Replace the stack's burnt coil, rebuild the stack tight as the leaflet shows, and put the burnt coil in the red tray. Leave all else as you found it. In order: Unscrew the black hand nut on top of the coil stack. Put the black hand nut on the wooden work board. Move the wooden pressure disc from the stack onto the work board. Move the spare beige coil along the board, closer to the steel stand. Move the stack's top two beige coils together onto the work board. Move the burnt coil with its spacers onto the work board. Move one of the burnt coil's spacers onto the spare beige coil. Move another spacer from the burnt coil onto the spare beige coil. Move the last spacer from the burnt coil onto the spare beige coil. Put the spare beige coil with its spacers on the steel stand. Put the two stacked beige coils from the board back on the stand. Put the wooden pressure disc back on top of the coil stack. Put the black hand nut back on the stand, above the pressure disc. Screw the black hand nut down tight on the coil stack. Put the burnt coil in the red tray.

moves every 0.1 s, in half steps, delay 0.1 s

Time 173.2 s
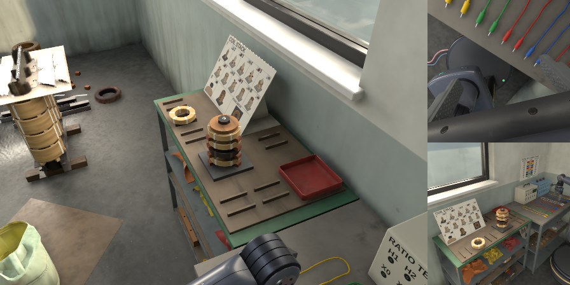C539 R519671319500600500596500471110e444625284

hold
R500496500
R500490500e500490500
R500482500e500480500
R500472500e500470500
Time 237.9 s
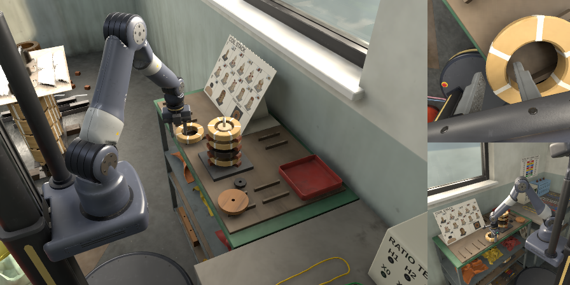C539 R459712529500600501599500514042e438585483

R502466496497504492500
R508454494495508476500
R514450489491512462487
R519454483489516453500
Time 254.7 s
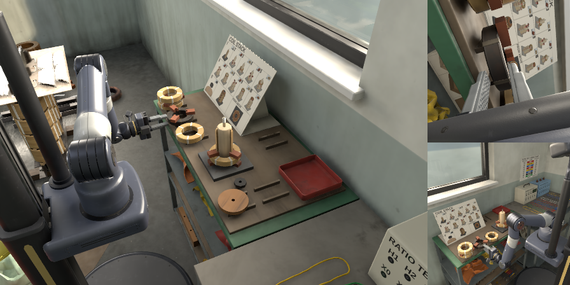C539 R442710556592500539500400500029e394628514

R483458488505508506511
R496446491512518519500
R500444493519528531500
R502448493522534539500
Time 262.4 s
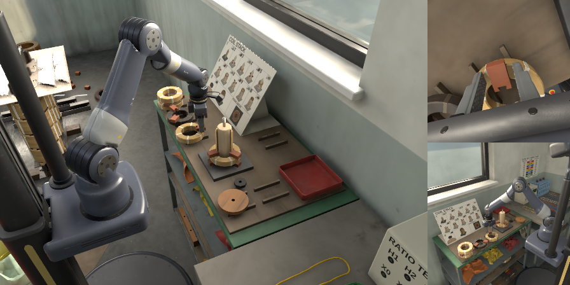C539 R482705533500600500515500401040e448589482

R482444509500470500500
R466450518500458500500
R455466527500450500500
R449480532500446500500
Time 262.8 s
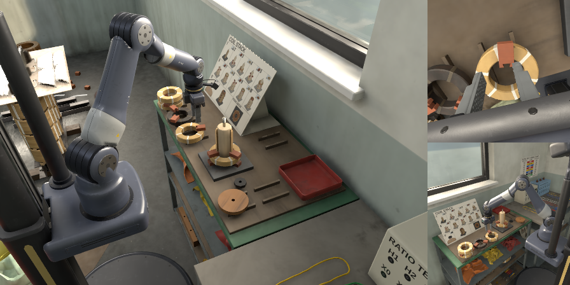C539 R477695536500600500539500408040e444584479

R446490531500448500500
R443496531500448500500
R444498532500448500500
R443498534501446502500
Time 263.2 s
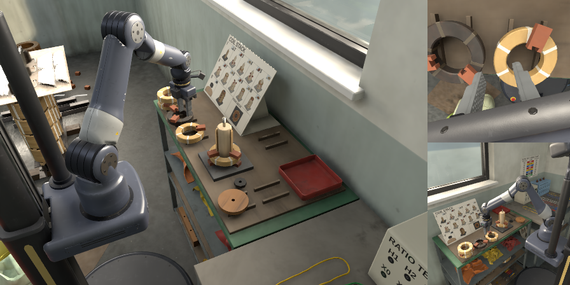C539 R465693543500600499572499430040e437584482

R444498532501448502500
R457498523500460500500
R469500516500470500500
R483500508
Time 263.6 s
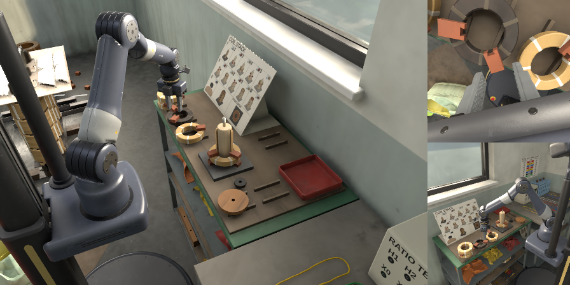C539 R454693550500600500591499459040e432585485

R494498502500496500500
hold
hold
R503520498501502502500
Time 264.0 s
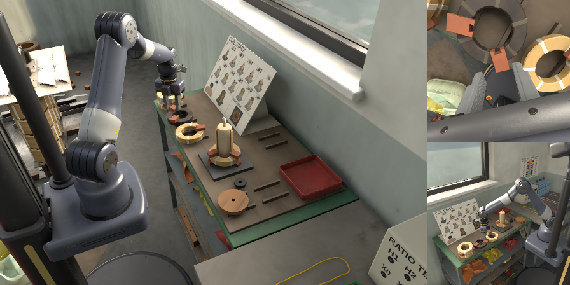C539 R453693551500600499593499463040e431585486

R503542498501504502500
R503554498500506500500
R502552499
R500538497
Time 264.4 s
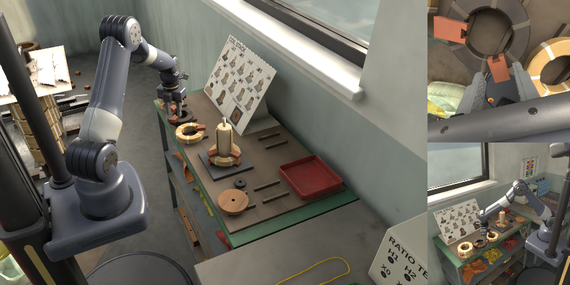C539 R453702551500600499592500460040e433589489

R500522497
R500508497
hold
R499498498
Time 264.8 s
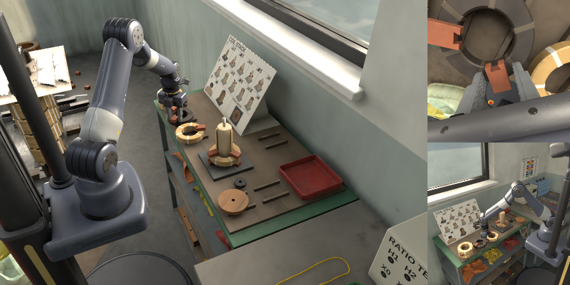C539 R454707551500600500592500460040e434591492

R499498498500500500476
hold
hold
hold
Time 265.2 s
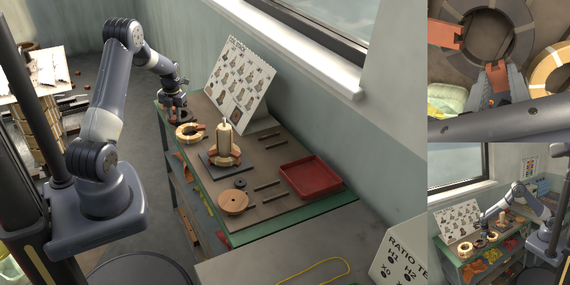C539 R454706551500600499592500460024e434591492

hold
hold
hold
R500498497500500500504
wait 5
R499484496
R502468489
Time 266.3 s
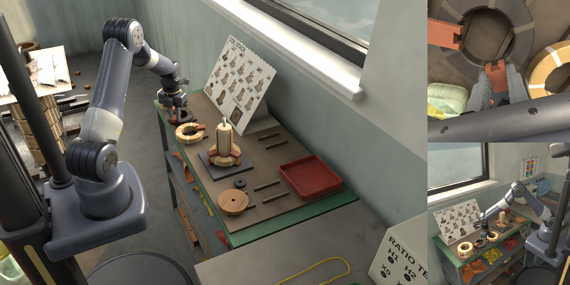C539 R454706551500600499592500460023e434591492

R513458465
R526458438500498500500
R535472413
R539490400500498500500
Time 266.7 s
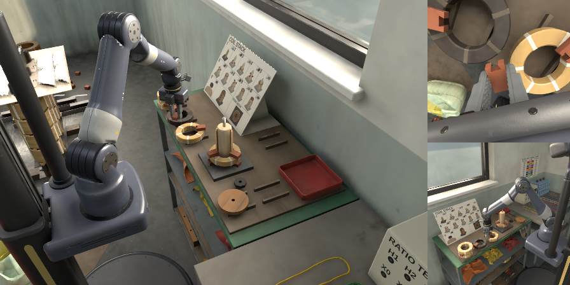C539 R457698542500600500592500461023e434585484

R539508403500496500500
R533520415
R522530443
R513536470
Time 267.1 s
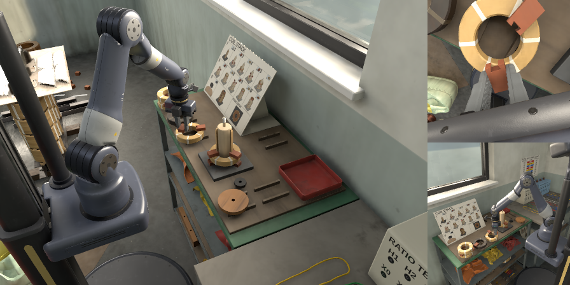C539 R465701522500600500593500463023e438579474

R504530489
R501518494
hold
hold
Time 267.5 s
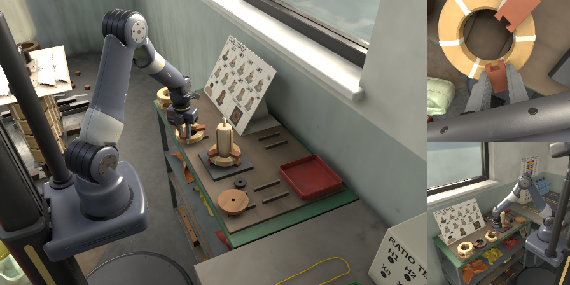C539 R466706520500600500593500463023e440581476

R499500498
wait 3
R499498498
R497498500500498500500
hold
R500498500500500500517
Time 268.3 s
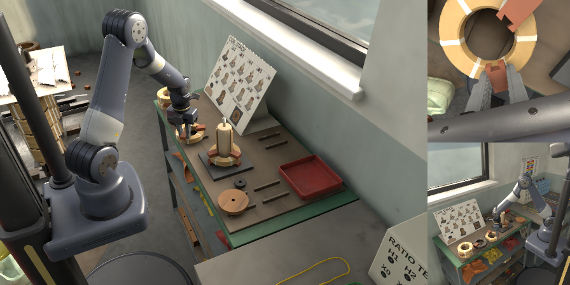C539 R466707520500600499593500464023e440581476

hold
R500500497
hold
R500496497
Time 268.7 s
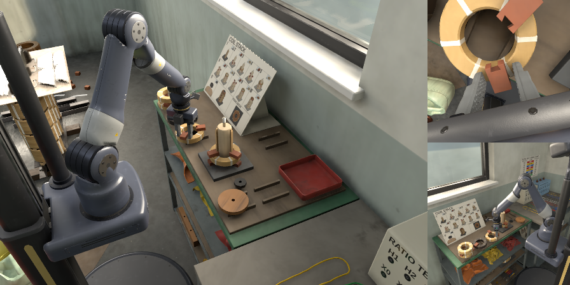C539 R466707521500600499593500463040e440581476

R500484497
R498470501502496499500
R494450515502484499500
R488438534500470500500
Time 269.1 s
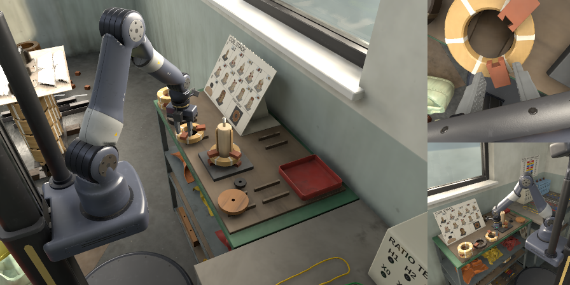C539 R466702521500600500594500466040e439580475

R482448562500458500500
R476470581500450500500
R470488593500446500500
R470496596501444502500
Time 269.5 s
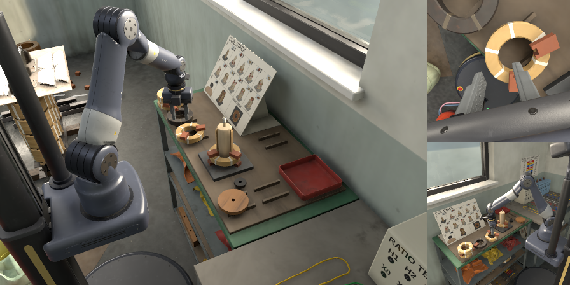C539 R461693536501600500600499498040e435579476

R470500596501444502500
R468500597500446500500
R467498593500448500500
R471498587501450502500
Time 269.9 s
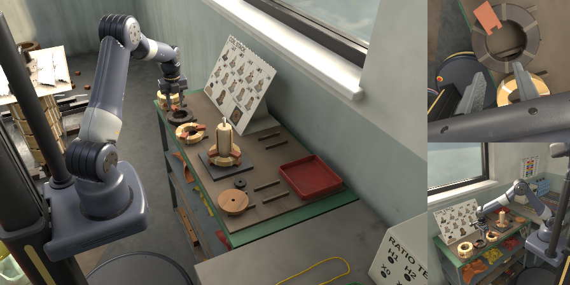C539 R454693557500600499592500539040e433588488

R479500569503460500500
R485500544502474499500
R493498520502488499500
hold
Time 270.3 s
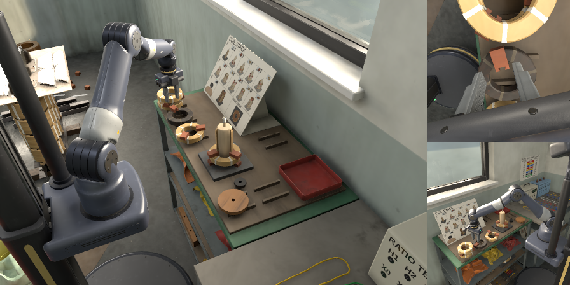C539 R450693570500600499579500562040e431596497

hold
hold
R500518497501502502500
R502540496500504500500
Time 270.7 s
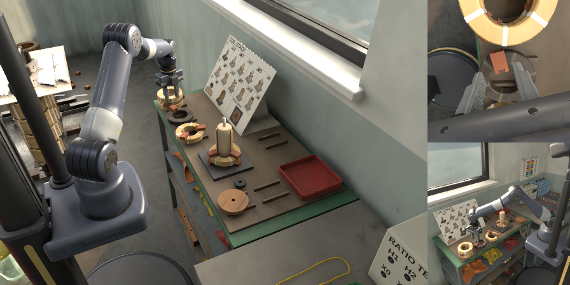C539 R450693571500600500579500562040e431597498

R502554496500506500500
R500554497
R500540497500502500500
R500522497
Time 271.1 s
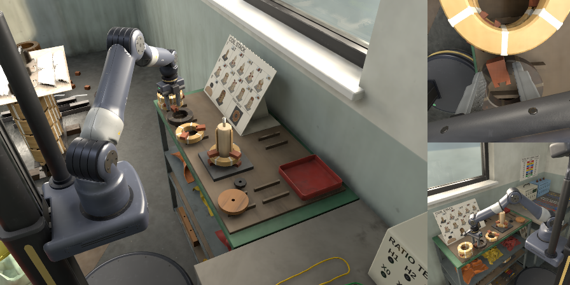C539 R450705571500600500580500559040e432601501

R499508498
hold
hold
R500498497500500500476
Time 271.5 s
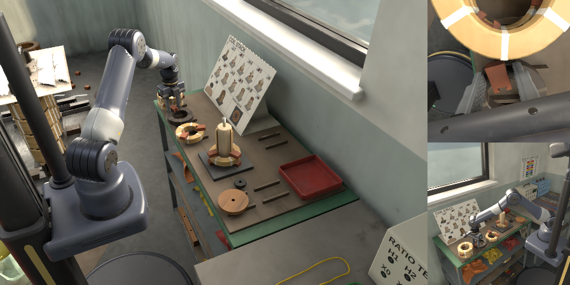C539 R450707571500600500581500559040e432603502

hold
hold
hold
hold
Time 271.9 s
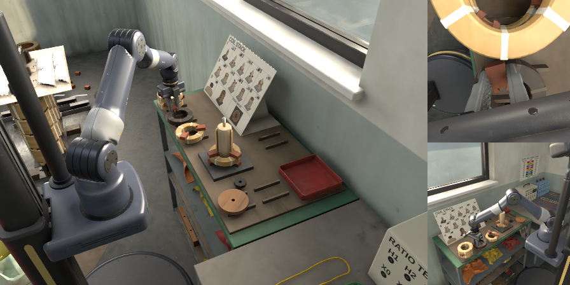C539 R451707571500600500581500559023e432603502

R499498498
hold
R499498498500500500504
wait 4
R502482496
R504468489
R513458465
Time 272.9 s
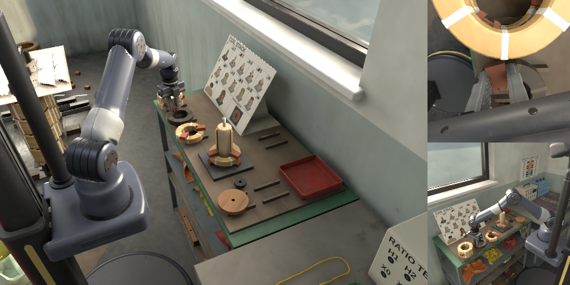C539 R451705571500600499581500559023e432602501

R524458436500498500500
R535470413500496500500
R539490403500496500500
R537508404
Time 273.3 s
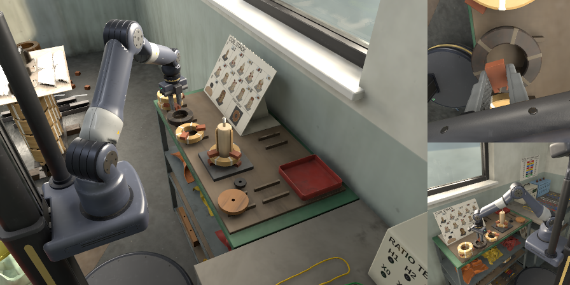C539 R456698559500600500580500560023e434592492

R533520415500498500500
R520530444
R510536470
R503530488
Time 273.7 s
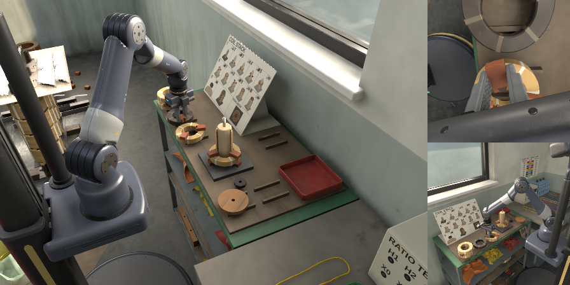C539 R463702541500600501579500562023e437586485

R501518494
hold
R500500500
hold
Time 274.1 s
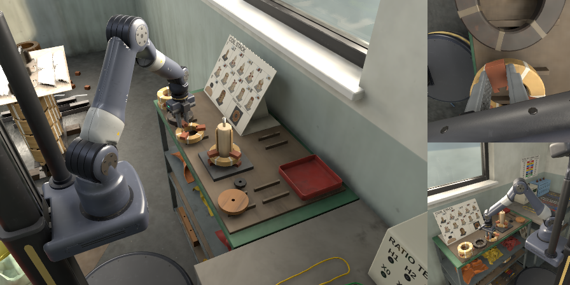C539 R463707540500600500579500562023e439588486

hold
R499498498500498500500
hold
R497498500
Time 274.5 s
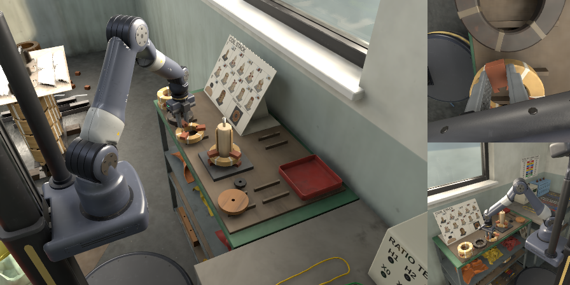C539 R463707540500600500578500562023e439588486

R499498498500500500517
hold
hold
hold
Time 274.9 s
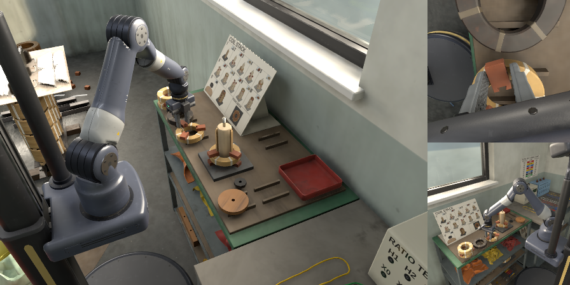C539 R463707540500600500578500562037e439588486

R499496498
R499484498
R499470496503500498500
R497456492508502487500
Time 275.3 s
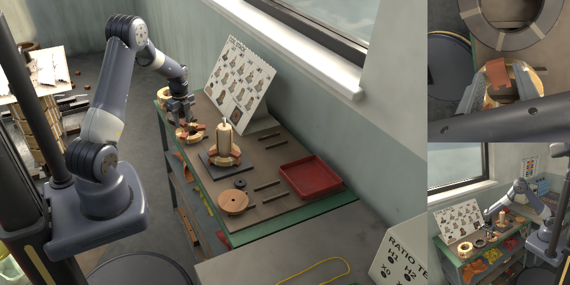C539 R463704541500600500578500562040e438587486

R495452486513504475489
R491464482521506461500
R489480476526506455500
R485490477524506459500
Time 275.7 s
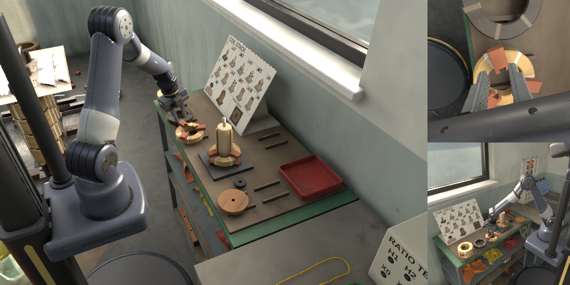C539 R462697538518598510578480559029e431579477

R483496478522506463500
R486498478521506464500
R486496478522506466500
R489496478520506467500
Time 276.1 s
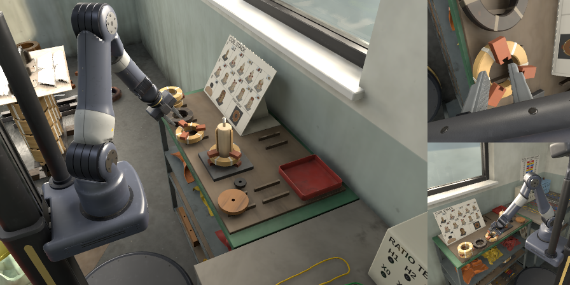C539 R458696533549583526568445548029e422575474

R489498478522506463500
R486500475526508455500
R485506477529508453500
R487512480531508451500
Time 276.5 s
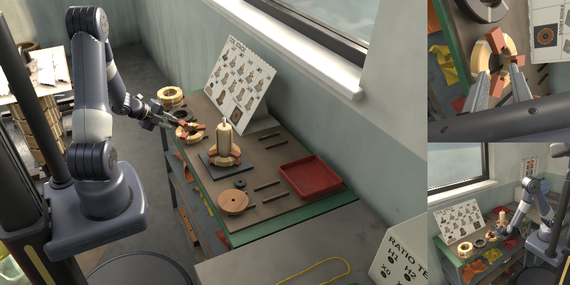C539 R455696528572560535550420533029e414579481

R491516482530508450500
R496520488530508450500
R501530492529508453500
R505540494524506459500
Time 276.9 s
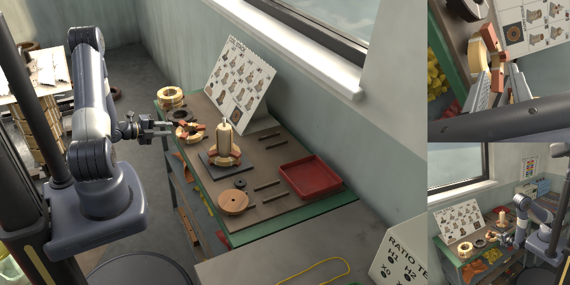C539 R453700525589521541518402511029e402600501

R505542494517506469500
R502538496509504483500
R503526498
R503512498
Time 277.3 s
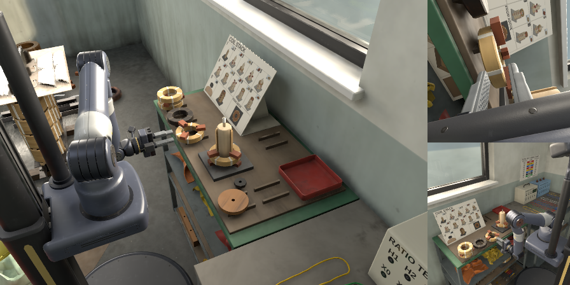C539 R453708525592500539500400500029e397624513

hold
hold
R502500499
R504500502
R515500506
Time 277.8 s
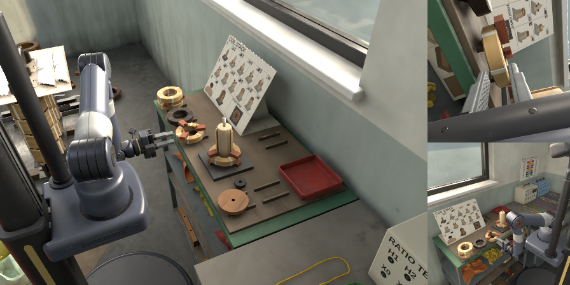C539 R454710525592500539500400500029e398626514

R526500511
R534500512
R531500511
R524500509
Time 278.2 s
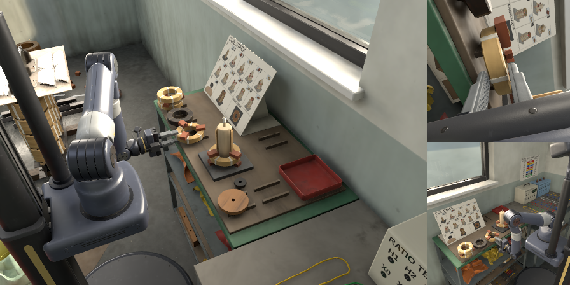C539 R459710527592500539500400500029e403626515

R516498505
hold
R502500499
R499500498500500500482
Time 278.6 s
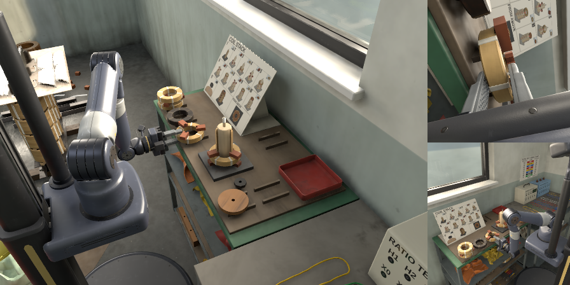C539 R462710529592500539500400500029e408626515

hold
hold
hold
hold
hold
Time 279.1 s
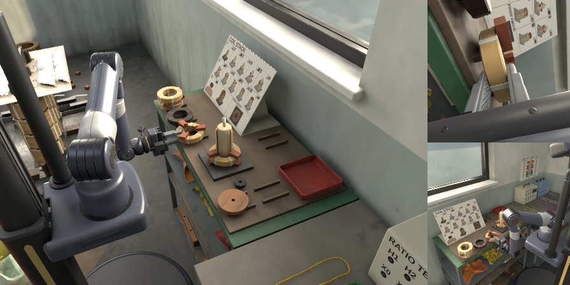C539 R462710529592500539500400500024e408626515

R500486497
R502470499
R503438498502502499500
R505410496504506495500
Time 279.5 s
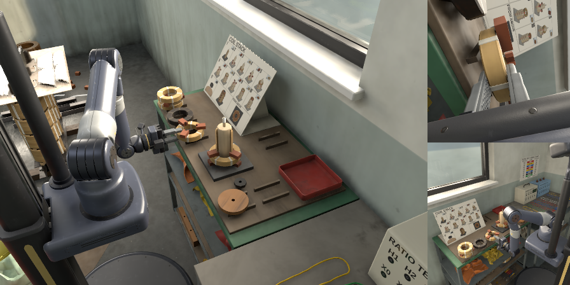C539 R462706529592502539502400501024e408623514

R512396489502516493500
R521396484502528493500
R533400480502534496500
R541404474502534496500
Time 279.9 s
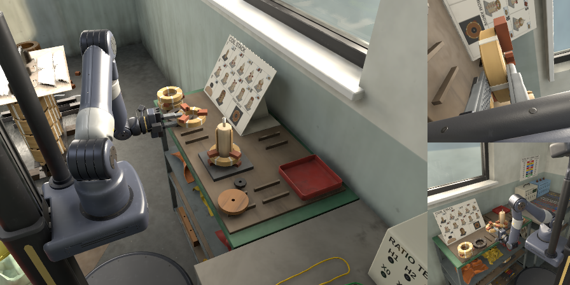C539 R466685526597501524501400500024e409604505

R547410469502534496500
R550414467501534494500
R554420462501534494500
R558428451499534496500
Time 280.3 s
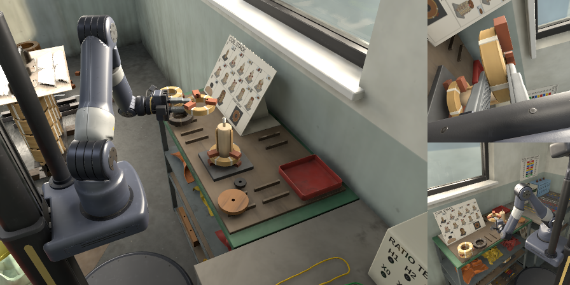C539 R477667520600501497501400500024e415589493

R563446437500534497500
R563464427499534496500
R559482422499532496500
R553496424499526496500
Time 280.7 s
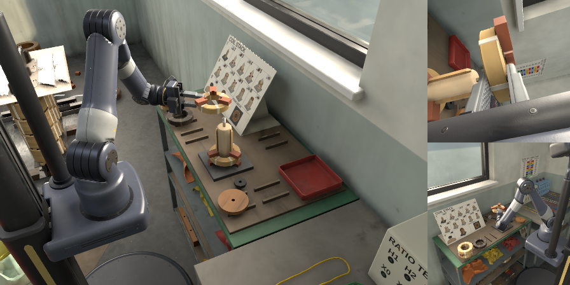C539 R490657506596501471501400500024e424583485

R538500444499514496500
R523500465
R509498483500500497500
hold
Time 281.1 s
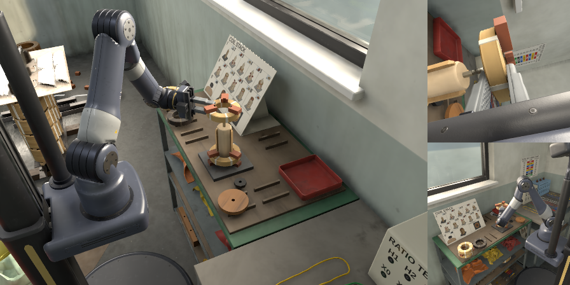C539 R498658496593501462500400499024e431582482

hold
R499496498496500495500
hold
hold
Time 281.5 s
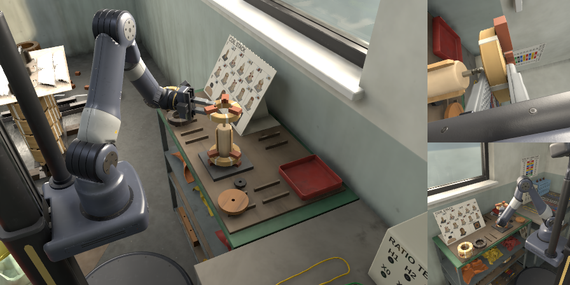C539 R498658495592500462500400500024e431582482

R499506496
R499518496
R500530497
R500538497
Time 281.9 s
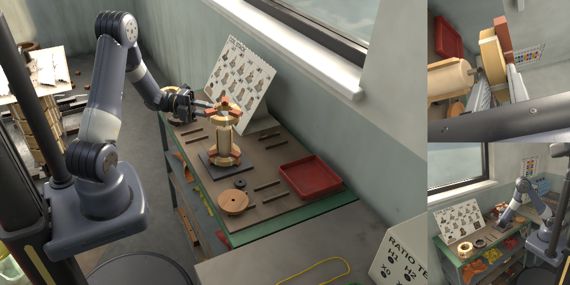C539 R498661495592500462500400500024e432584484

R499538496
R498532497
R498526497
R499524496
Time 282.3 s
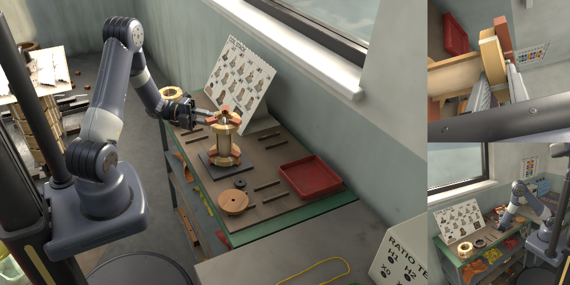C539 R498670495592500462500400500024e434590490

R499520496
R499518498
R498520497
R500520497
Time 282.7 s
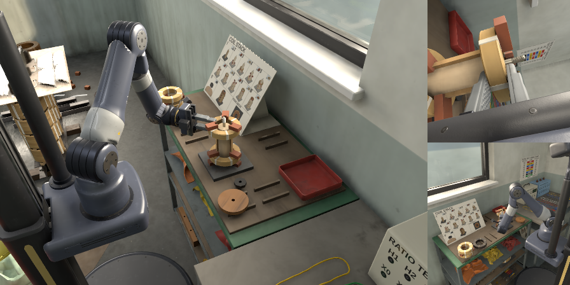C539 R498676495593500462500400500024e436595494

R500522497
R499520496
R498526497
R498532497
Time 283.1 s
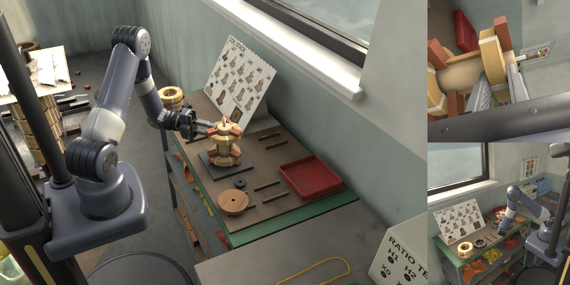C539 R498682495593500462500400500024e437599498

R499542496
R499548496
R499542496
R499530496
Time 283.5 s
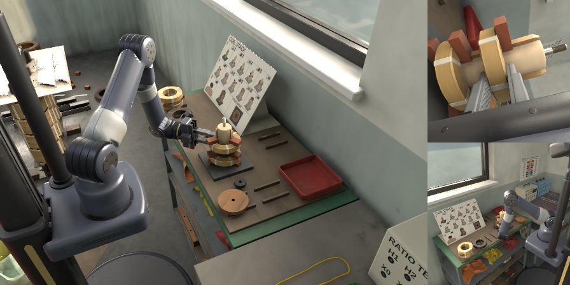C539 R498692495593500463500400500024e439608503

R499518496
R498508497
R498500497
hold
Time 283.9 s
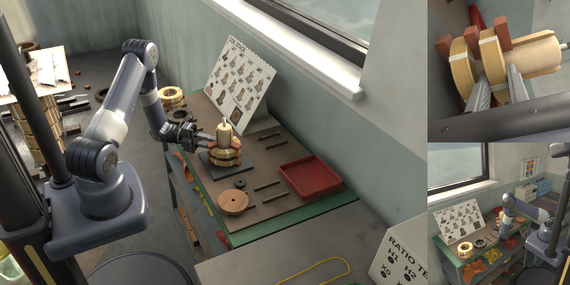C539 R498696495593499462499400500024e440613506

hold
hold
R499498496500502503515
R499498496500502503505
hold
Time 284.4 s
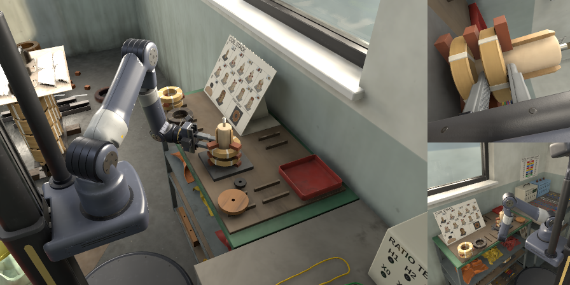C539 R498696495592500462500400500030e440613505

hold
R497498500
R484498505
R467498513
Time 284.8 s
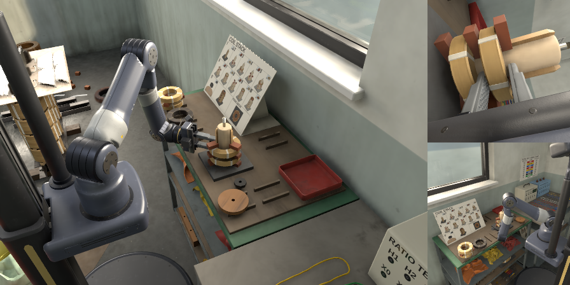C539 R497696495592500462500400500029e439613505

R455500517
R449498519
R449496522502498499500
R446494528502496499500
